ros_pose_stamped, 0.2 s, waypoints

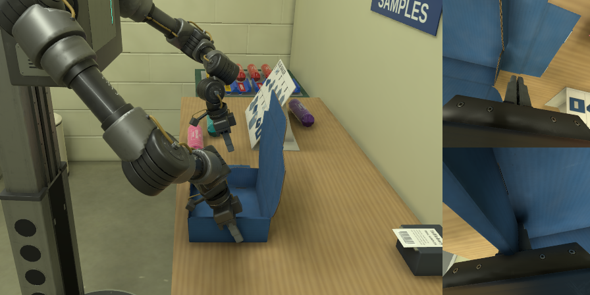R 488 -131 21, 42 3 -91, -6 100 1, 10. L 457 210 126, 33 2 -94, -8 100 -1, 2. Base. Camera 456 -1122 757, -2 90 -43, 100 3 3
right_pose: {position: {x: 0.4877, y: -0.1312, z: 0.0205}, orientation: {x: -0.027, y: 0.976, z: 0.009, w: 0.216}}
right_gripper: {position: 0.0097}
left_pose: {position: {x: 0.4572, y: 0.2102, z: 0.1261}, orientation: {x: -0.039, y: 0.985, z: 0.004, w: 0.168}}
left_gripper: {position: 0.0022}
base: {forward: 0.0000, left: 0.0000, turn_left: 0.000}

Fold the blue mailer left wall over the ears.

right_pose: {position: {x: 0.4914, y: -0.1315, z: 0.0019}, orientation: {x: -0.033, y: 0.972, z: 0.009, w: 0.232}}
right_gripper: {position: 0.0086}
left_pose: {position: {x: 0.4587, y: 0.2623, z: 0.1126}, orientation: {x: -0.032, y: 0.993, z: 0.001, w: 0.111}}
left_gripper: {position: 0.0000}
